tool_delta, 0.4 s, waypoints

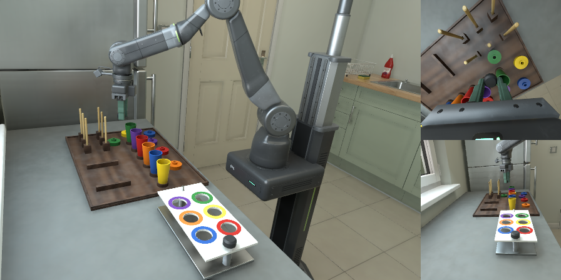R -285 388 1090, -1 100 0, 0 0 100, 29. Base. Camera 523, 4 39 92, 100 -9 0

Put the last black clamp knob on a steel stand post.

R410376483500499454472 B500500500
